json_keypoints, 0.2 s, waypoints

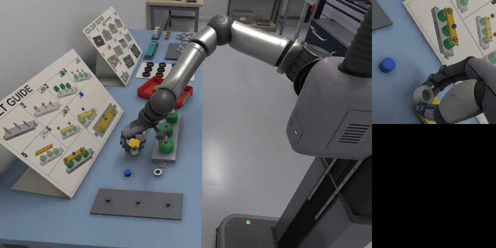R 569 -38 852, 0 0 -100, 99 12 0, 17, tips 13 24 104, 20 54 106, 6 53 105, -8 34 51. Base. Camera 374 466 1396, 5 -77 -64, -100 -9 3
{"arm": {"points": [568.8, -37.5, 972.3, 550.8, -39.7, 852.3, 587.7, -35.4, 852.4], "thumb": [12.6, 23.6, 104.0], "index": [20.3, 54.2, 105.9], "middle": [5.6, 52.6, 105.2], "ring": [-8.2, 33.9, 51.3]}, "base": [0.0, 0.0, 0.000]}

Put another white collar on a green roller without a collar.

{"arm": {"points": [543.0, -75.8, 1001.5, 531.2, -76.9, 881.6, 553.3, -75.1, 881.5], "thumb": [14.1, 38.5, 100.0], "index": [18.4, 44.2, 102.8], "middle": [5.2, 47.1, 103.6], "ring": [-8.3, 33.9, 50.4]}}
